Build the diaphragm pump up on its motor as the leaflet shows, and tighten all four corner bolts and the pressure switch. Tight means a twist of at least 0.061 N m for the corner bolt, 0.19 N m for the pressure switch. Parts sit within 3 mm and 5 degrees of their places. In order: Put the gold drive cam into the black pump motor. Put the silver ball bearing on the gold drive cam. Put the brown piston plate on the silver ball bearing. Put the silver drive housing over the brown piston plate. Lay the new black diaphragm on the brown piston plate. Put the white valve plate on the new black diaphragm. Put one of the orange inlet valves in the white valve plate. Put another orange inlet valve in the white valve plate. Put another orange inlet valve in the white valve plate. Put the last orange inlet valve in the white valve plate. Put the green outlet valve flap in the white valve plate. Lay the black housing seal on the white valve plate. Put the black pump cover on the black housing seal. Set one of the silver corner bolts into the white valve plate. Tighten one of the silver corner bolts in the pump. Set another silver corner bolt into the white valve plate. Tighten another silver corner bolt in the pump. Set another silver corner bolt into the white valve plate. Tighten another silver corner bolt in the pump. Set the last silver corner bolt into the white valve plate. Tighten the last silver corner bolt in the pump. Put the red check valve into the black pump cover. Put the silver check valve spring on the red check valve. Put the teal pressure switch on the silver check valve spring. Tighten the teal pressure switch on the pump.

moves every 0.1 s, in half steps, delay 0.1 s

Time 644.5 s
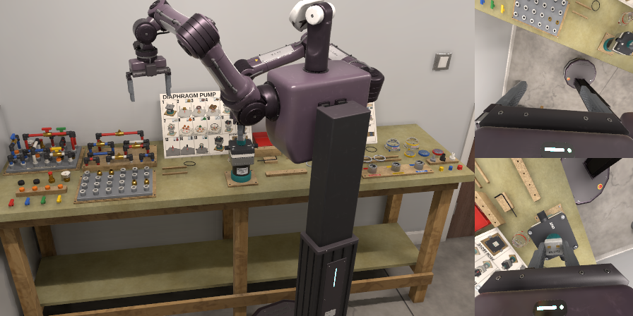C528 R506707685500600500459500409033e576614694 L429636616500600500591500540110e476569555

R502496496500564500500
R502496496500522500500
hold
hold
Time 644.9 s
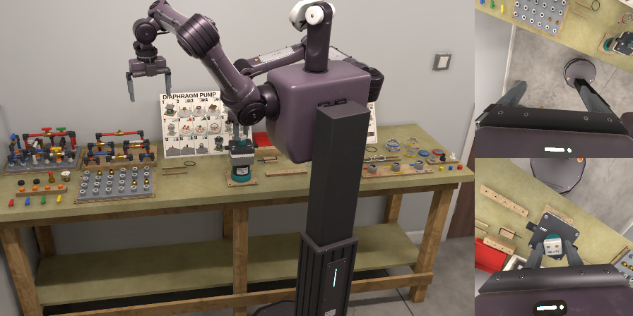C528 R506707685500600500427500431050e576615695 L429636616500600500591500541110e476569555

R504500502
R504500502500492500500
R503500500500454500500
R503498498500410500500e491476489
